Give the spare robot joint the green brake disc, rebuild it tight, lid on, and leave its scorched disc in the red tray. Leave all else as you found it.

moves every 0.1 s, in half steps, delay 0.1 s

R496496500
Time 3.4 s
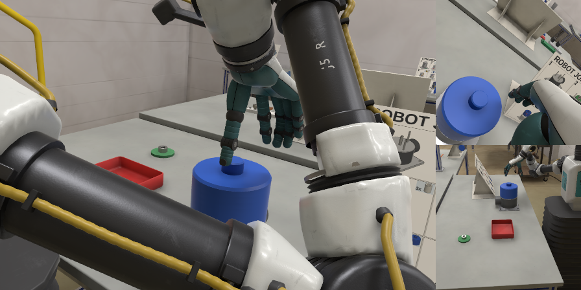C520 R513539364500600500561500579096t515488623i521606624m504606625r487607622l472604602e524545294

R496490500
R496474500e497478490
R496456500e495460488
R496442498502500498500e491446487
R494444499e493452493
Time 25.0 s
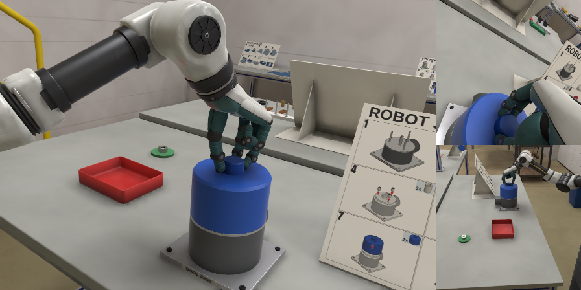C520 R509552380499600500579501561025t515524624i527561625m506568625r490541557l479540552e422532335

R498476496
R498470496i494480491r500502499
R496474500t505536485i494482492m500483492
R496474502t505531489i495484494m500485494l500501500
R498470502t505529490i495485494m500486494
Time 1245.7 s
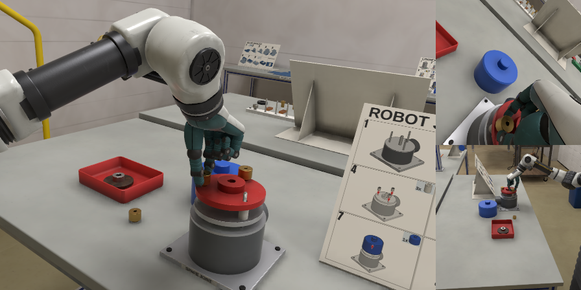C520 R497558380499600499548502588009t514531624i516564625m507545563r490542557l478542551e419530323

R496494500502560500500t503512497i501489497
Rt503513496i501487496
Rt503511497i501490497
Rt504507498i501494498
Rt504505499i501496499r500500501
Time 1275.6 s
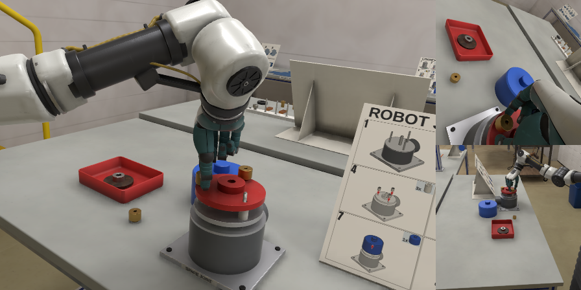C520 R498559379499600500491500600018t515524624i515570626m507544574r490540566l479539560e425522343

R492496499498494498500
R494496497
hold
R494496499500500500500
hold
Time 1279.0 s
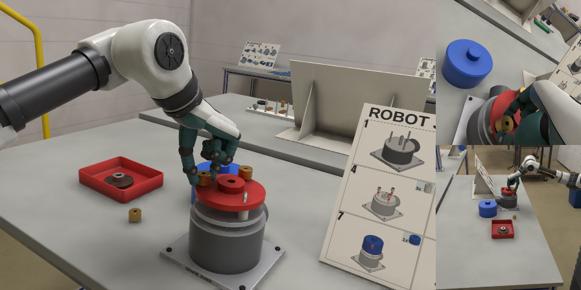C520 R498558379500600500580500561011t514529624i516566626m507545563r490542556l478542551e417532318

Rt500495500i500505500m500499505r500499502l500499504
Ri500503500m500498507r500499506l500499503
Rt501498500m499498507r500499504l501498506
Ri499500500m499500506l501499504
Rm500500504r500500502l500500503
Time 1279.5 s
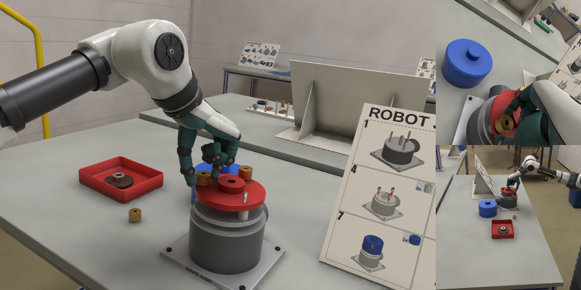C520 R498558379500600500580500560018t514524624i516570626m506543570r490541561l479540556e417532317

R496496500500492500500l500500502
R496496500500462500500m500500502r500500502
R498496500500432500500r500500502
R500494500500416500500r500500502l500500501
R498496502500412500500r500500502
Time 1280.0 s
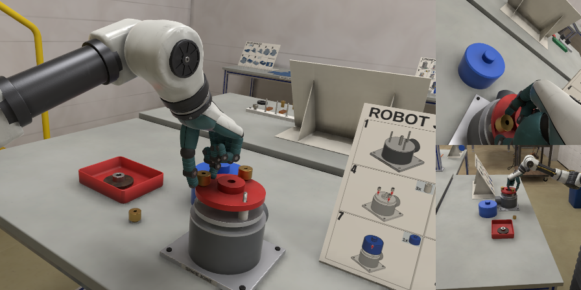C520 R498558379499600499558501582018t515524624i515571626m506543574r490541564l479539559e418530319

R496496502500418500500
R494496503500434500500
R494496501500448498500
R494496499500454498500
R496496498500458498500
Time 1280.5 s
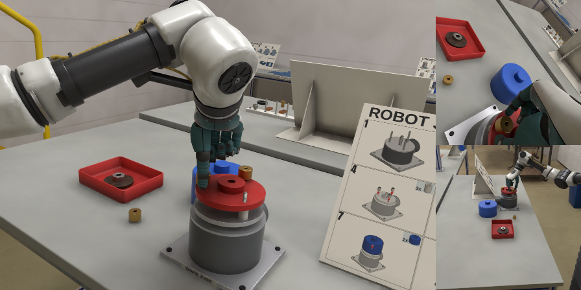C520 R497559379500600500503500600018t515524624i515571626m506543574r490541565l478540560e424526338

R494494501500470500500
hold
hold
hold
hold
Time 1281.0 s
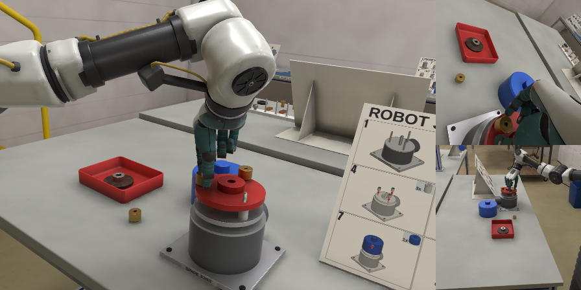C520 R497558380500600500486500599018t515524624i515571626m506543574r490541565l478540560e427517349

Rt500504500i500494500
Rt500505500i500493500
hold
Rt500504500i500496499
R492496499t501504499i501493498
Rt501509498i502489497m500500497r500500498l501500498
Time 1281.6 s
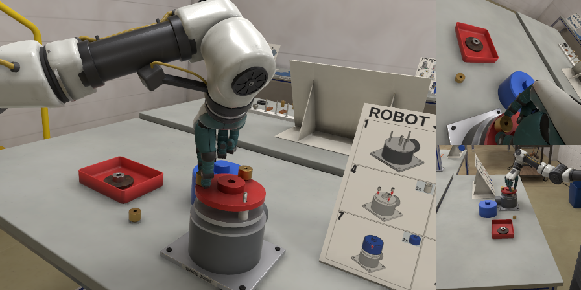C520 R498558379500600500486500599011t515528624i515565626m506543574r490541565l478540560e427517348

Rt501512496i502487496r500500497
Rt501512497m500500497l501500497
Rt501512497i502487496m500500497r500500497
Rt501512497m500500497r500500497l500500498
R494496499500502500500i502486496m500500497l500500498
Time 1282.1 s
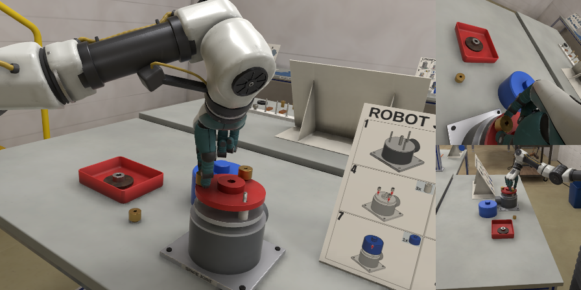C520 R498559379500600500486500599010t515529624i515563625m506543570r490541562l479540556e426518348

R494496497500516500500t501513496m500500497r500500497l500500498
R494496499500530500500m500500497l500501498
R494496497500540498500t501514496m500500497r500501497l500501498
R494496499500544500500
R494496499500550500500t503513497m500501497l500501498
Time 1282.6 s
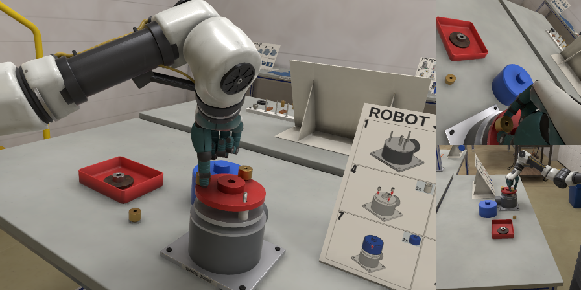C520 R497559379500600499506501600009t513530624i515563625m507544565r490541558l479541553e424525339

R496496498500566500500r499501499
R496494498500580500500
R496494498500588500500t505512497m500501499r499501499l500501499
R496496498500590498500t505511497i502487496r500501499
R496496498502570498500t506509498i502489497
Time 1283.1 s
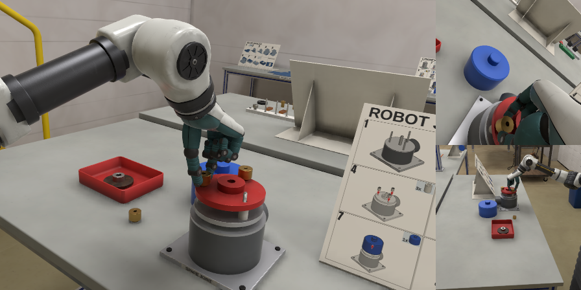C520 R498558380499600499563501578009t513530624i515563625m507545563r490542556l478542551e419530321

R496494498502536498500t505508498i501490497
R496494498500512500500t505507498
Ri501491497
hold
Rt503505499i501493498
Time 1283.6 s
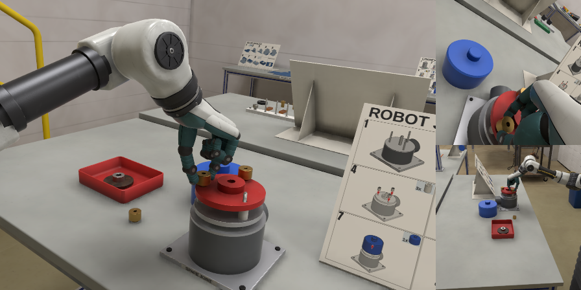C520 R498558380499600500580501560010t515530624i515564626m507545562r490543556l478542551e417532318

Rt501502500i500498500
Rt499499500i499501500
R498496498t499496500i499503500
R498496498t500494500i500505500m500500501
Ri500505499m500500502r500497503l500500503
Rm500498507r500498506l501498505
Ri500501500m500498507r500499505l501497506
Rm500499508r500500503l500498503
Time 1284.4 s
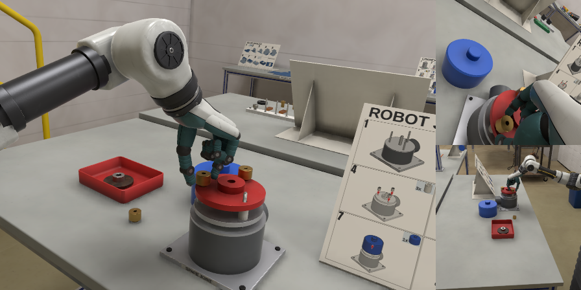C520 R498558379499600500580501560019t514524624i515570625m507545565r490540559l478542554e417532318

Rm500500502r500500502l500500502
R498496500500492500500i500499500m500500502r500500502l500500502
R498496500500462500500m500500502r500500502
R498496498500432500500r500500502
R498496498500414500500m500500502r500500502l501500501
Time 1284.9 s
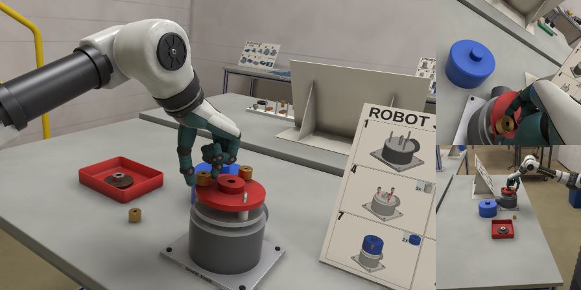C520 R497558380499600499574501567018t514524624i515571626m507543572r490541563l478540558e417532318

R498496498500412500500r500500502
R496496502502420500500
R496494502502434498500
R494496503500446498500
R496496498498454498500l500499500
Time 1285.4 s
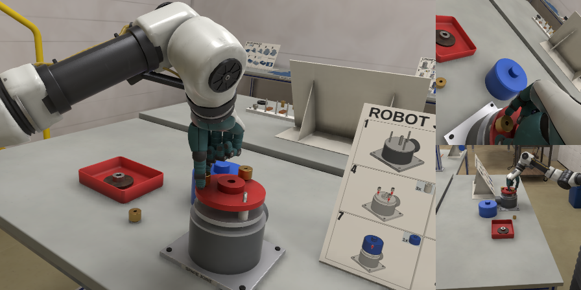C520 R497558379499600500515500599018t514524624i515570626m507543574r490540566l479540559e423527334

R494496499498458500500
R492494501500472500500
hold
R494496497
hold
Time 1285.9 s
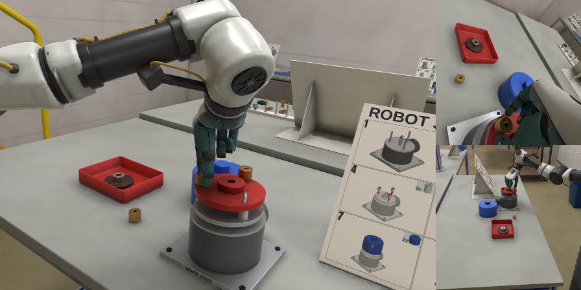C520 R497558380500600500486500599018t514524624i515570626m507543574r490540566l479539559e426518348

hold
Rt501504500i500494500
hold
Ri500494500
Rt500503501
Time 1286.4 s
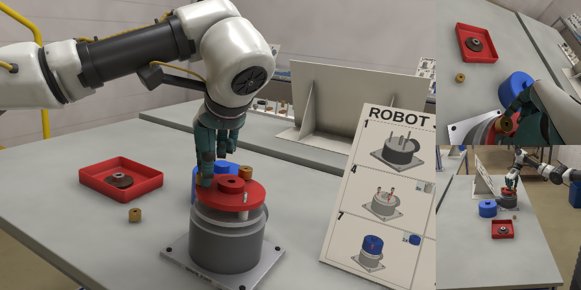C520 R497558379500600500486500599014t515526624i515566626m507543574r490540566l479539559e426518348

Rt500503501
Rt500501500i500497499
Rt500505498i501491498m500500499r500500499l500501499
Rt501510496i502487496m500500497r500500497l501500497
Rt501511497i502486496
Rt501512497m500500497r500500497l501500497
Ri502487496m500500497r500500497l500500497
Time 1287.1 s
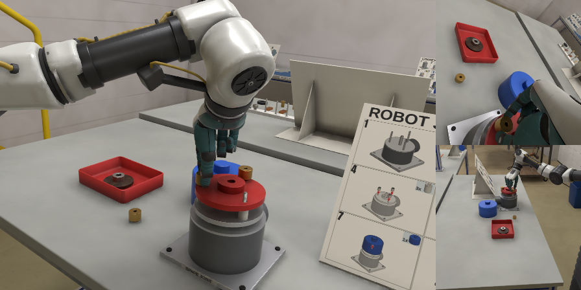C520 R497558380500600500486500599009t515529624i515562625m507543571r490540563l479539557e426518348

Rm500500497
R494496497500508500500m500500497r500500497l500500498
R494496497500524500500m500500497r500501497l500501498
R494494497500538498500
R494494497500544498500m500500497r500501498l500501498
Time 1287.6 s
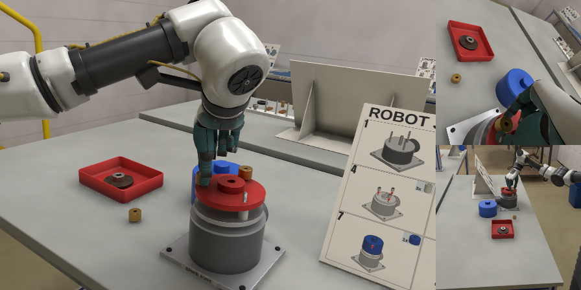C520 R497558380500600499496500600009t514529624i515563625m507543567r490541559l479540553e426521344

R496496498500548500500
R498496498500562500500
R498496498500578500500t505511497m500501498r499501499l500501499
R496494498502572500500
R496494498502554500500
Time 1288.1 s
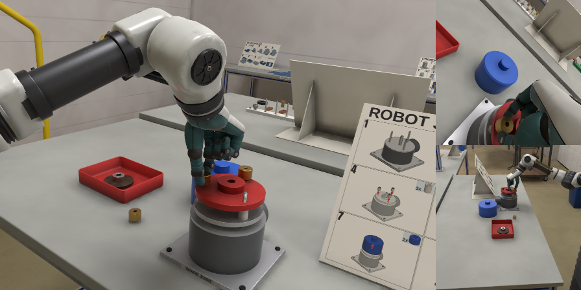C520 R497558380499600499546501589009t513530624i516563625m507544563r490542557l478541551e420530325

R496494498500538500500m499501500r500501499l500501500
R496494498500532498500
R496494498500530498500
R496494498500530500500
R498494498500530500500t507511497
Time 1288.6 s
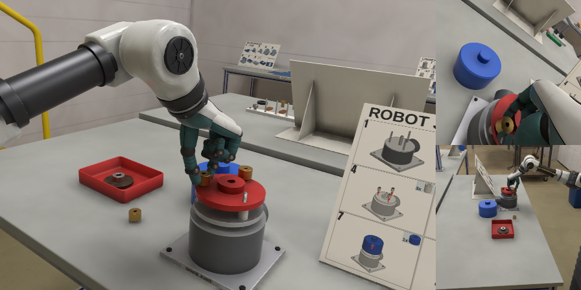C520 R498558380500600500571500571009t512530624i516563625m506545563r490543556l478542551e417531318

R498494498500524500500
hold
hold
R496496498500498500500
hold
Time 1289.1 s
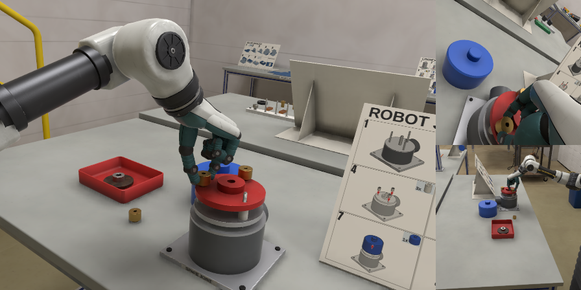C520 R498558380499600500579501561009t513530624i516563625m506545563r490543556l478542551e417532318

hold
Rt508511497
hold
Rt505506499i501493498
Rt500501500i500499500
Rt499498500i500502500
Rt499496500i499504500
Rt500494500i499506500m500500502r500499502l500499501
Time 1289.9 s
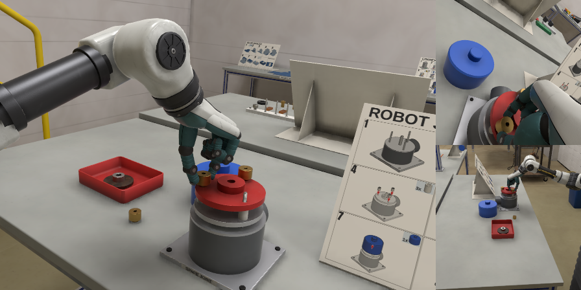C520 R498558380499600500578501562011t513529624i516565626m506545563r490543556l478542551e417532318

Rt501496500m500498504r500500504l501498503
Rt502498500m500499507r500499503l501498506
Rm500500505r500499506l500499504
Rm500500504
Rm500501503r500499505l500500502
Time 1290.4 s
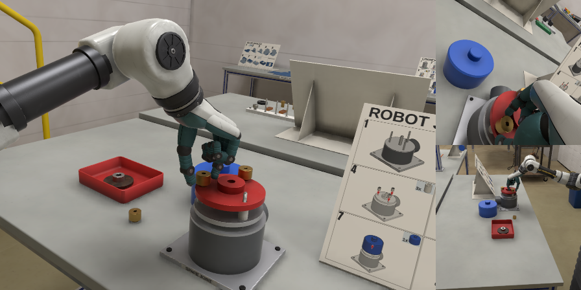C520 R498558380499600500579501562019t514524624i515571626m506544569r490541561l478540556e417532318

Rm500500502r500500502
Rm500500502r500500502
Rm500500502r500500501l500500502
Rm500500502
Rm500500502l501500501
Rl501499501
hold
R498496500
R500496502
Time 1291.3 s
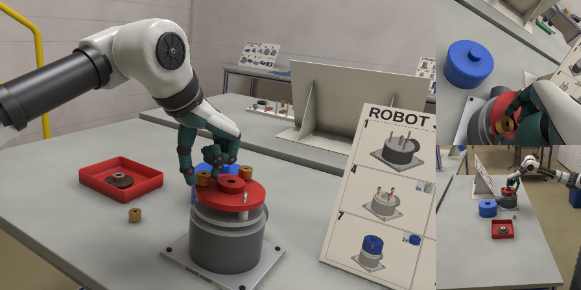C520 R498558380499600500579501562019t514524624i515571626m506544574r490540566l479539560e417532318

hold
hold
hold
R498484498
R498474496
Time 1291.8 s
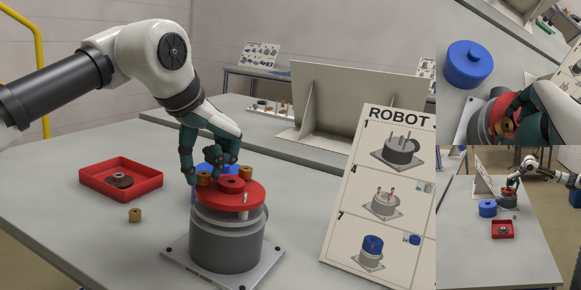C520 R498558380499600500579501562019t514524624i515571626m506544574r490540566l479539560e417533319

R496464498
R494466501
hold
R496488500
hold
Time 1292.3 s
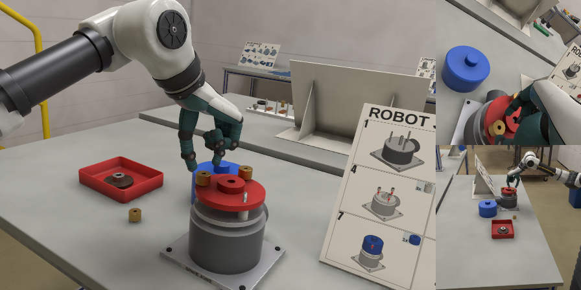C520 R498552380499600500579501562019t514524624i515571626m506544574r490540566l479539560e418531319

hold
R486490516500502498500t500498500i500501499
R471486531
R453490547500502498500
R441502552500502500500i500501500
R435516553
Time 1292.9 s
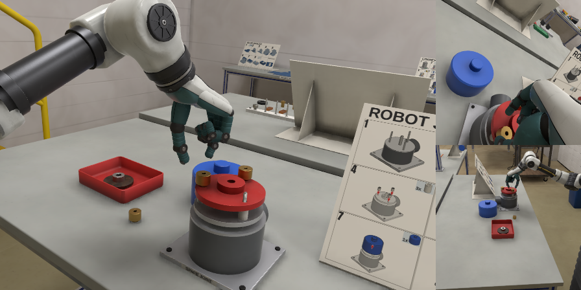C520 R493551385500600500579500561021t514522624i515572625m506544574r490540566l479539560e417533321

R435526549
R438540541
R445550532500502500500
R448560523
R448562519
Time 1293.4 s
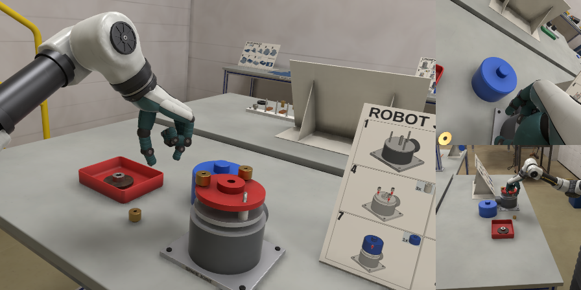C520 R479559396500600500580500560021t514522624i515572625m506544574r490540566l479539560e412544324

R447564515
R451564515
R461562514
R473560515
R485552510
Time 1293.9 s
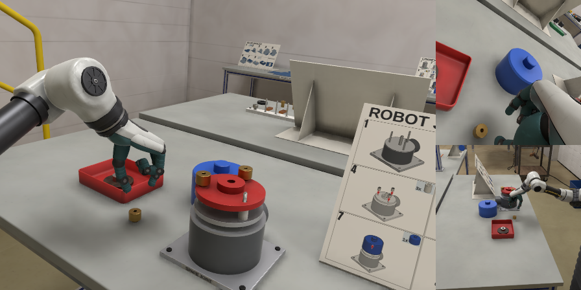C520 R467576400500600500580500560021t514522624i515572625m506544574r490540566l479539560e402556324

R493542507
R498524502
hold
hold
hold
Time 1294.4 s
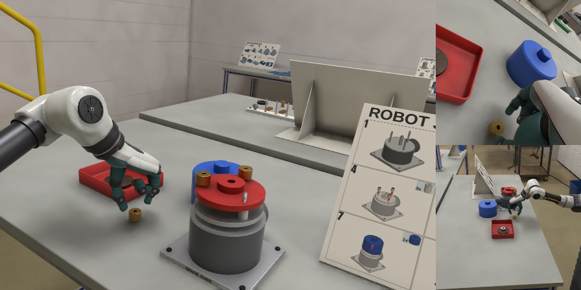C520 R466585402500600500580500560021t514522624i515572625m506544574r490540566l479539560e398561327

R498498500
R498502502
R500506502
R500506502
R500506500
R498508500
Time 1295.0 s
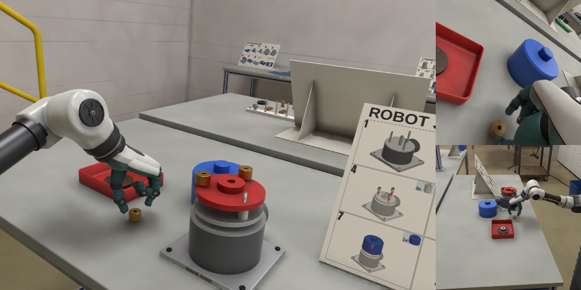C520 R466586402500600500580500560021t514522624i515572625m506544574r490540566l479539560e397561327

R498510500
R498510500
R498510502
R496508502
R496506502
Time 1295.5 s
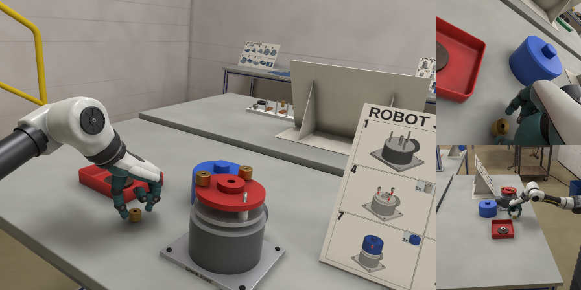C520 R466590402500600500580500560021t514522624i515572625m506544574r490540566l479539560e396563328

R496504500
hold
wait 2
Rt501504500i500496500
hold
Ri500496500
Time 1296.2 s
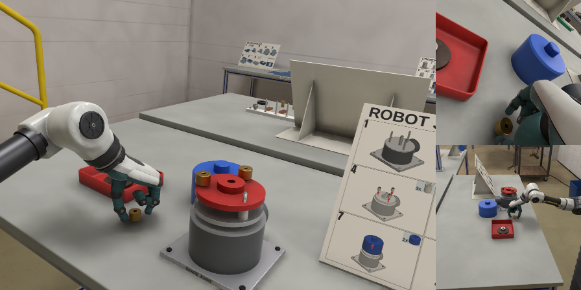C520 R466591402500600500580500560020t514522624i515572625m506544574r490540566l479539560e395563328

Rt500503500i500496500
Ri500496500
Rt500503500i500496500
Rt500503500i500497500
Rt500499500i500499500
